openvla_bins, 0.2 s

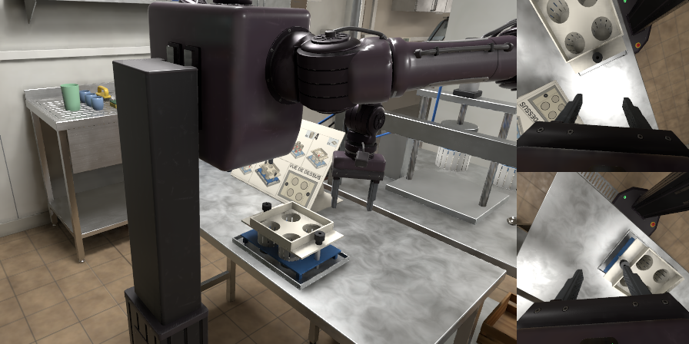R 219 74 928, -4 92 39, -99 -8 9, 70. L -4 -36 1161, -4 92 39, -98 4 -20, 70. Base. Camera 1501, 4 -92 -39

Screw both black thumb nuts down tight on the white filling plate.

done
